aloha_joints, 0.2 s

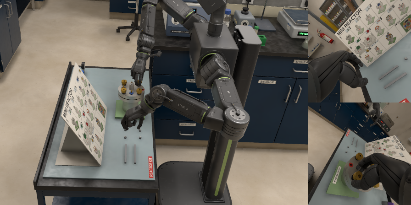R joints 125 32 -138 133 65 -18 43, 372 -32 170, 0 -1 -100, 33 95 -1, 31, tips 13 17 104, 20 61 106, 5 61 105, -8 34 55, -18 33 50. L joints 125 101 -122 132 65 -65 37, 408 372 206, 0 0 -100, -100 0 0, 33, tips 12 -17 104, 20 -62 106, 5 -62 105, -8 -34 55, -18 -33 50. Torso joints 730. Base. Camera 452 1534 1146, -8 -82 -57, -100 4 8
[2.174, 1.765, -2.133, 2.311, 1.139, -1.131, 0.639, 0.40, 0.012, -0.017, 0.104, 0.020, -0.062, 0.106, 0.005, -0.062, 0.105, -0.008, -0.034, 0.055, -0.018, -0.033, 0.050, 2.183, 0.550, -2.403, 2.313, 1.128, -0.313, 0.743, 0.38, 0.013, 0.017, 0.104, 0.020, 0.061, 0.106, 0.005, 0.061, 0.105, -0.008, 0.034, 0.055, -0.018, 0.033, 0.050, 0.730, 0.000, 0.000, 0.000]

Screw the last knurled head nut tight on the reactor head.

[2.174, 1.765, -2.134, 2.310, 1.138, -1.131, 0.639, 0.40, 0.012, -0.016, 0.104, 0.020, -0.062, 0.106, 0.005, -0.062, 0.105, -0.009, -0.034, 0.055, -0.018, -0.033, 0.050, 2.304, 0.407, -2.558, 2.269, 1.359, -0.078, 0.486, 0.38, 0.013, 0.017, 0.104, 0.020, 0.061, 0.106, 0.005, 0.062, 0.105, -0.008, 0.034, 0.055, -0.017, 0.033, 0.050, 0.730, 0.000, 0.000, 0.000]
